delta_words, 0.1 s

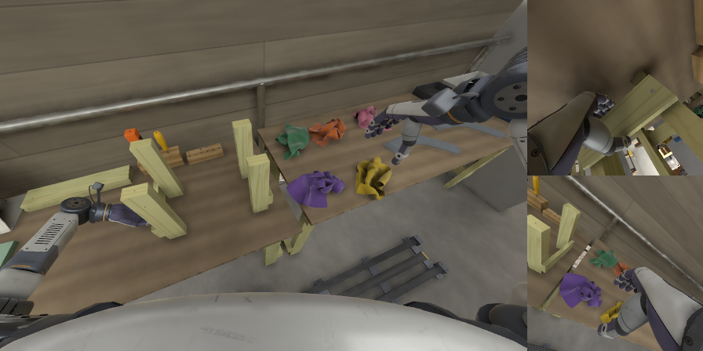R 289 292 321, 0 100 0, -26 0 96, 80, tips 16 -1 125, 21 94 125, 4 95 125, -13 95 122, -28 95 107. L -411 608 325, 97 -6 23, -4 -100 -9, 57, tips 22 -17 126, 23 -90 126, 3 -89 128, -12 -95 121, -27 -94 107. Base. Head 0 52. Camera 686, 0 79 62, 100 0 0

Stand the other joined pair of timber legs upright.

R right 0 open 1t500499500i500500500m500500501l500501500 L right 1 down 2 tipaway 0 close 5t500501500i500499500m500499500r500499500l500498500 B500500500 E499500
